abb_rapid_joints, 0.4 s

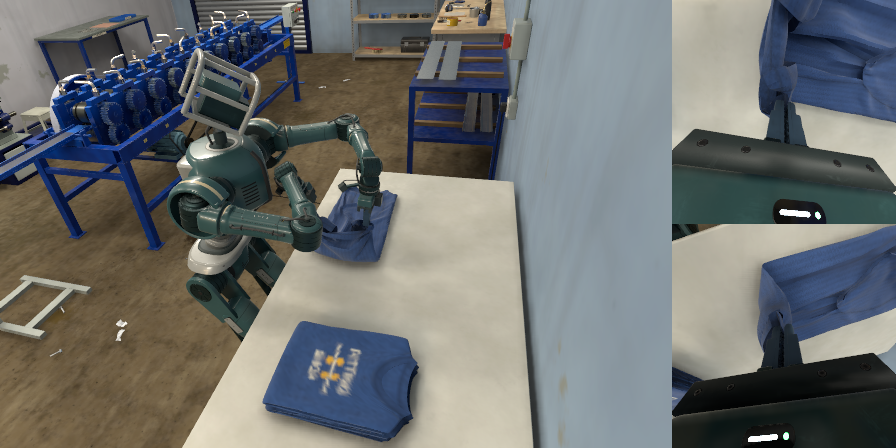R joints 80 -2 -89 123 -120 100 123, 271 92 956, 34 16 -93, 0 98 17, 4. L joints 93 27 -93 94 -83 90 -114, 456 84 969, -8 -1 -100, 0 100 -1, 3. Torso joints 396. Base. Camera 736 -1077 1817, -26 77 -58, 96 27 -7
T_ROB_R: MoveAbsJ [79.8,-2.0,-88.9,123.3,-119.8,99.7,123.3], vmax, fine, tool0;
T_ROB_R: g_MoveTo 3.6;
T_ROB_L: MoveAbsJ [92.9,27.3,-92.7,93.7,-82.9,89.7,-114.0], vmax, fine, tool0;
T_ROB_L: g_MoveTo 2.8;
Set_torso [395.5];
Set_base [0.0,0.0,0.0];

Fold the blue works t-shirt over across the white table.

T_ROB_R: MoveAbsJ [79.8,-2.2,-88.9,123.2,-119.8,99.7,123.3], vmax, fine, tool0;
T_ROB_R: g_MoveTo 0.0;
T_ROB_L: MoveAbsJ [92.9,27.5,-92.7,93.8,-82.9,89.7,-114.0], vmax, fine, tool0;
T_ROB_L: g_MoveTo 0.0;
Set_base [0.0,39.9,0.0];
